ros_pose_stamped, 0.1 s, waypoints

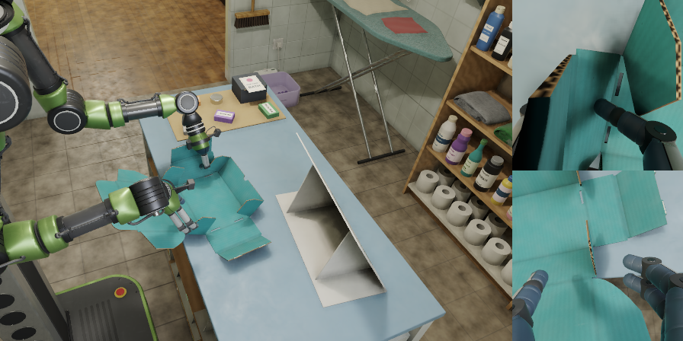R 389 -143 125, 44 1 -90, -3 -100 -2, 84, tips 0 -65 148, 12 36 146, -12 36 146. L 523 128 39, 5 5 -100, 15 -99 -5, 0, tips 0 5 140, 12 -10 145, -12 -11 144. Base. Camera 204 -879 1025, 34 64 -69, 91 -42 6
right_pose: {position: {x: 0.3895, y: -0.1431, z: 0.1253}, orientation: {x: -0.974, y: 0.015, z: -0.228, w: 0.008}}
right_gripper: {position: 0.0840}
right_thumb: {thumb_x: 0.0000, thumb_y: -0.0654, thumb_z: 0.1481}
right_index: {index_x: 0.0115, index_y: 0.0355, index_z: 0.1462}
right_middle: {middle_x: -0.0115, middle_y: 0.0357, middle_z: 0.1463}
left_pose: {position: {x: 0.5229, y: 0.1284, z: 0.0388}, orientation: {x: -0.997, y: -0.073, z: -0.027, w: 0.025}}
left_gripper: {position: 0.0000}
left_thumb: {thumb_x: 0.0000, thumb_y: 0.0045, thumb_z: 0.1398}
left_index: {index_x: 0.0115, index_y: -0.0096, index_z: 0.1447}
left_middle: {middle_x: -0.0115, middle_y: -0.0106, middle_z: 0.1444}
base: {forward: 0.0000, left: 0.0000, turn_left: 0.000}

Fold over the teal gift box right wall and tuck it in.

right_pose: {position: {x: 0.3883, y: -0.1281, z: 0.1173}, orientation: {x: -0.969, y: 0.004, z: -0.246, w: 0.003}}
right_gripper: {position: 0.0773}
right_thumb: {thumb_x: 0.0000, thumb_y: -0.0603, thumb_z: 0.1452}
right_index: {index_x: 0.0115, index_y: 0.0317, index_z: 0.1464}
right_middle: {middle_x: -0.0115, middle_y: 0.0316, middle_z: 0.1464}
left_pose: {position: {x: 0.5223, y: 0.1283, z: 0.0359}, orientation: {x: -0.997, y: -0.072, z: -0.025, w: 0.028}}
left_thumb: {thumb_x: 0.0000, thumb_y: -0.0144, thumb_z: 0.1288}
left_index: {index_x: 0.0115, index_y: 0.0103, index_z: 0.1343}
left_middle: {middle_x: -0.0115, middle_y: 0.0072, middle_z: 0.1358}
base: {forward: 0.0001, left: -0.0005, turn_left: 0.000}
